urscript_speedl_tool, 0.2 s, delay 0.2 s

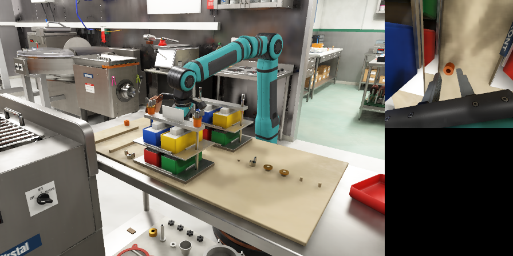R -26 402 1061, 6 98 18, -29 19 -94, 33. Base. Camera 465, 0 34 94, 100 -1 0

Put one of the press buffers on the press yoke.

speedl(in_tool([0.001, 0.001, 0.057, 0.00, 0.00, 0.00]), a=5)
rq_move(179)
set_base([0.000, 0.000, 0.00])
